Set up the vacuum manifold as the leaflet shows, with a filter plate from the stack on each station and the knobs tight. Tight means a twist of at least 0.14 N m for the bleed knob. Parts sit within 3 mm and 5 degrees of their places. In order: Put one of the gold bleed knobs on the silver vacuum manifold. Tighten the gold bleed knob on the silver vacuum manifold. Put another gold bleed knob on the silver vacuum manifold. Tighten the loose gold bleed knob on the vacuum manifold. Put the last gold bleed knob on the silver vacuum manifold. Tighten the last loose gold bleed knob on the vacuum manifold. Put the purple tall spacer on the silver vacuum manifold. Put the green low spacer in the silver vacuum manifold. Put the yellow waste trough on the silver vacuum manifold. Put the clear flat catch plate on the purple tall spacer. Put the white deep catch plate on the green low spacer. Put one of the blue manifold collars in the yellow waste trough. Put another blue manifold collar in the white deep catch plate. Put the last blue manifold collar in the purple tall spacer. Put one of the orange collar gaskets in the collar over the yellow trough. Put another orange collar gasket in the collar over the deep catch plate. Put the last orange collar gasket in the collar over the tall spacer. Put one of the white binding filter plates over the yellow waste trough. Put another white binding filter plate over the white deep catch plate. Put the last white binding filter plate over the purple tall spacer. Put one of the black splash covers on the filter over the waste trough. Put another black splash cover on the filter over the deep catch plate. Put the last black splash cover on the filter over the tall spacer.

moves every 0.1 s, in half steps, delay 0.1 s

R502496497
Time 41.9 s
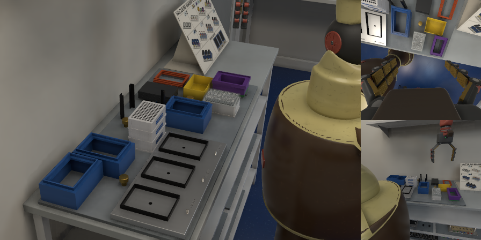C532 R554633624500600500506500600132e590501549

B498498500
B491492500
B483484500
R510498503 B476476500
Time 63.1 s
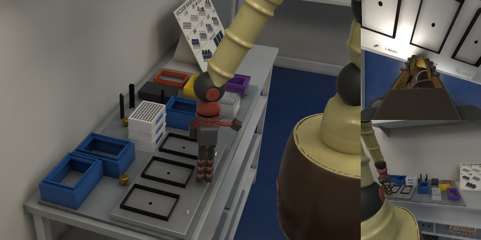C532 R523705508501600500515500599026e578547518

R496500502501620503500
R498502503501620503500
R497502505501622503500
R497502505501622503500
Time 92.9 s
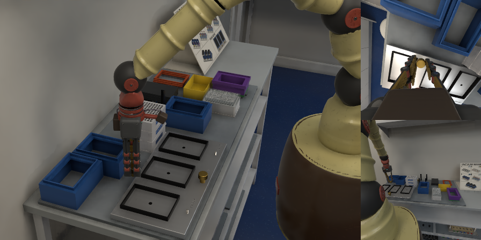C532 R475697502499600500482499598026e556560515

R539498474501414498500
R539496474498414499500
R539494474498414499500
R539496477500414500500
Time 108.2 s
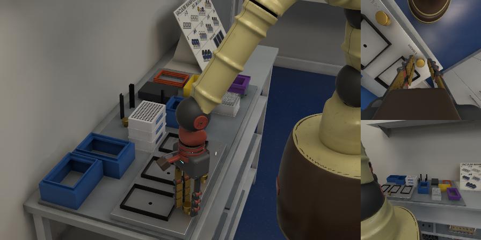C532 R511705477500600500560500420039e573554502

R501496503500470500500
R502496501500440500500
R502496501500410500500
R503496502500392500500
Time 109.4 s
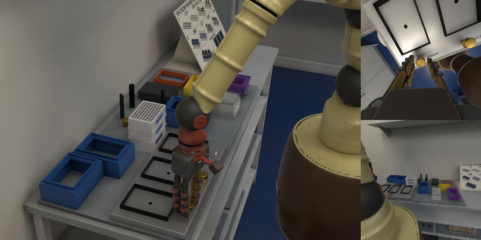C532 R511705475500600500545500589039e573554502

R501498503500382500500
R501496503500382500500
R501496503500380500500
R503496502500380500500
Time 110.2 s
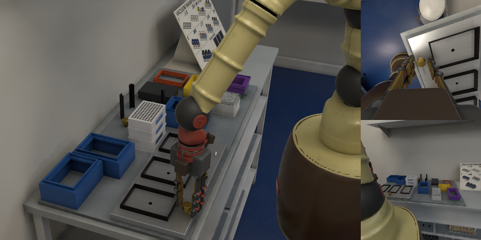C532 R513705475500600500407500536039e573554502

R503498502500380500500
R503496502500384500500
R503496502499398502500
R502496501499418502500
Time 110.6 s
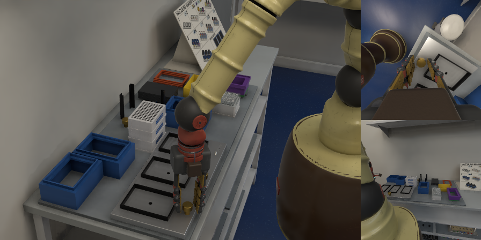C532 R513705476500600500409500458039e573554502

R501498503500452500500
hold
hold
R503496502499500502482
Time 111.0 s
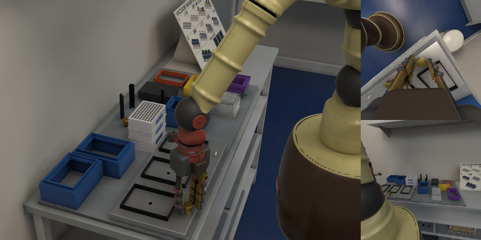C532 R513705476500600500420500440039e572554502

hold
Re483496490
hold
R502498501
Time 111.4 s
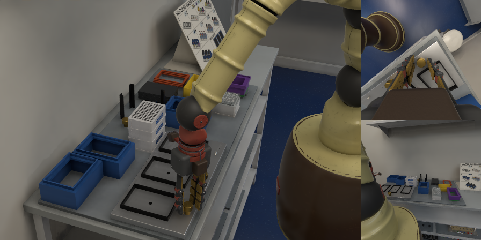C532 R513705476499600500420499440035e572553502

hold
hold
hold
hold
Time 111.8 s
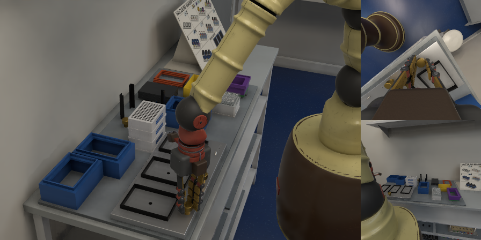C532 R513705476499600500420499440026e572553502

hold
R503496502501530498500
R502496501501562498500
R503496502500592500500
R503496502500608500500
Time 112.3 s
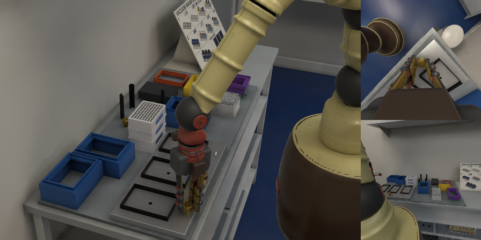C532 R513705476499600500407499464026e572553502

R502496501498618499500
R503496502498618499500
R503496502498618499500
R503496502498620499500
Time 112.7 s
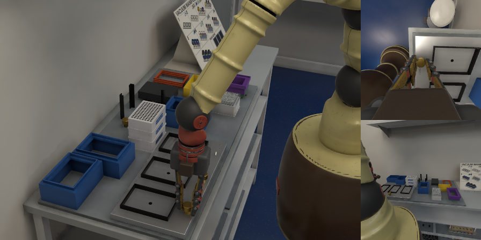C532 R512705475499600500410499543026e572553502

R503496502498620499500
R503496502498620499500
R503496502498620499500
R503496502498620499500
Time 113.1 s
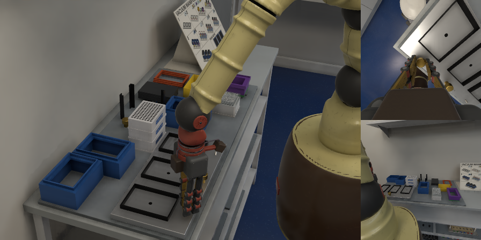C532 R511705475500600500472499596026e572553502

R503496502498620499500
R502496501497620501500
R502494501499618502500
R502494501499618502500
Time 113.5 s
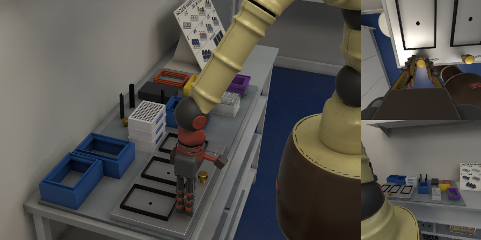C532 R510705475500600500552500585026e572553502

R503494499497620501500
R503494499497620501500
R503494499499620502500
R503494499499620502500
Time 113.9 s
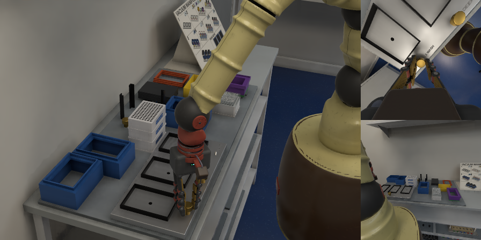C532 R510705476500600500598500518026e572553502

R503494499499620502500
R502494501499616502500
R502494501499602502500
R502494501499582502514
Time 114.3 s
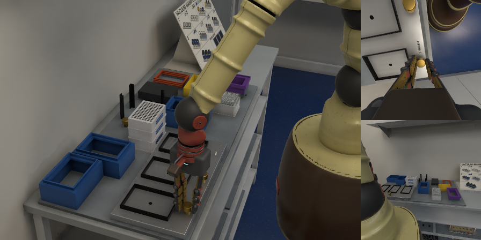C532 R511705477500600500580500441026e572553502

R502494501500548500513
R502494501500518500500
hold
hold
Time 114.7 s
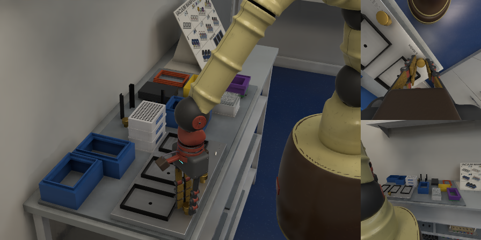C532 R511705477500600500560500420032e572553502

hold
R502498501500496500500
R502498501500470500500
R502498501500440500500
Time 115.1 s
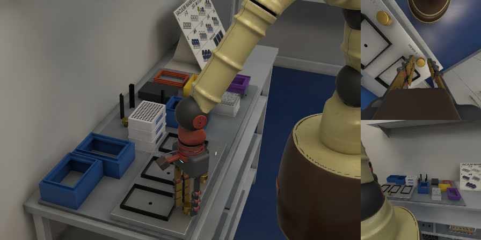C532 R511705477500600500562500421039e572553502

R503496502500410500500
R503496502500392500500
R503496502500384500500
R502496504500382500500
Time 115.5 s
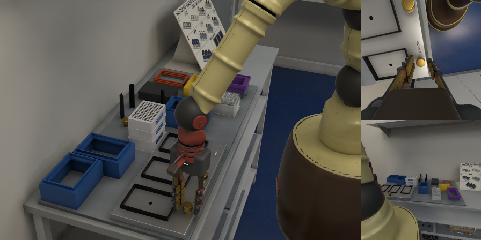C532 R510705476500600500597500475039e572553502

R502496504500380500500
R501496503500380500500
R502498501500380500500
R502498501500382500500
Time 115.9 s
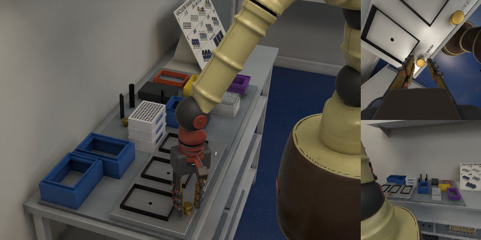C532 R510705475500600500584500555039e572553502

R503498502500382500500
R501496503500382500500
R501496503500380500500
R501496503500380500500
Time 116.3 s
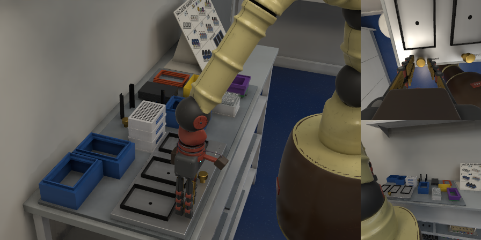C532 R511705475500600500516500599039e572553502

R503496502500380500500
R503496502500382500500
R502496501500382500500
R502496501500380500500
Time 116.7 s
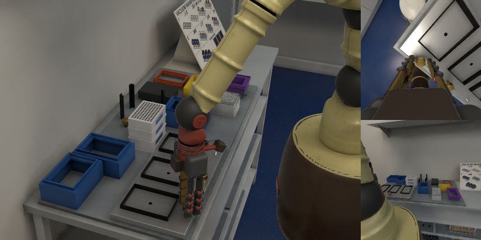C532 R512705475500600500437500578039e572553502

R502496501500380500500
R503498502500380500500
R503498502500382500500
R502498501499384502500
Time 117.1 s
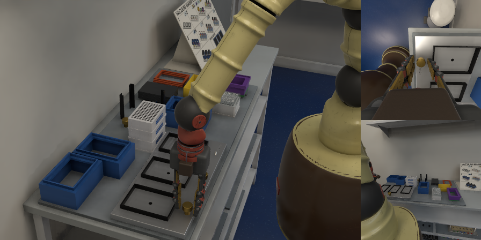C532 R513705475500600500400500505039e572553502

R502496501499398502500
R502496501500418500500
R503496502502452501500
hold
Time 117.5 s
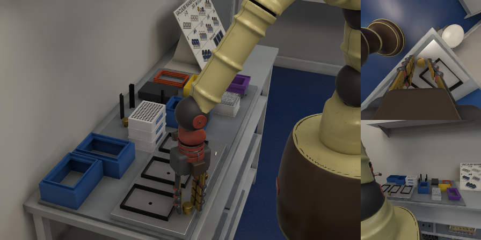C532 R513705476500600500418500443039e572553502

hold
R502498501500500500482
R501498503
hold
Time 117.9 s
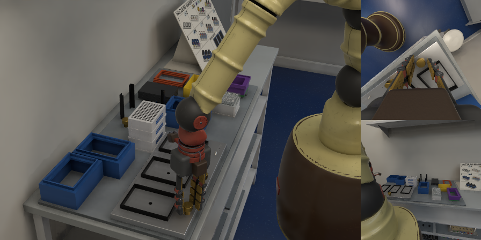C532 R513705476500600501420500440039e572553502

hold
hold
hold
Re488496497
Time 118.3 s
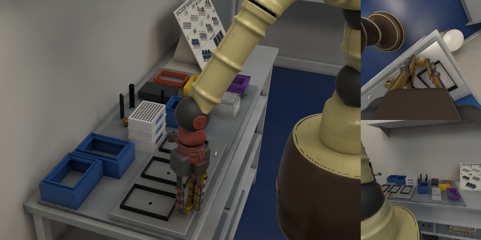C532 R512705476500600501420500440027e572553502

hold
hold
hold
R503496502500530500500
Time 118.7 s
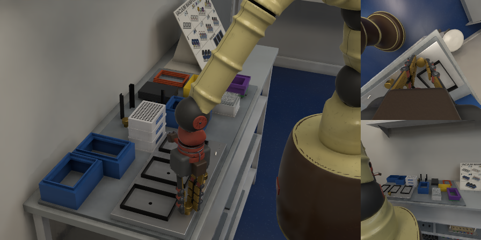C532 R513705476500600501420500440026e572553502

R503496502498562499500
R503496502497592501500
R503496502499608502500
R503496502500618500500
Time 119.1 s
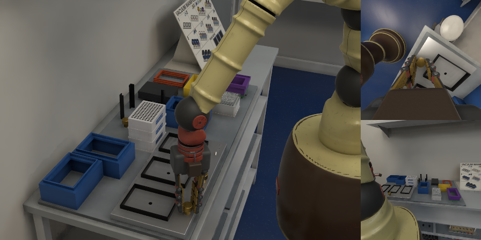C532 R513705476500600500400500493026e572553502

R503496502500618500500
R503496502500620500500
R503496502500620500500
R503494502499620502500
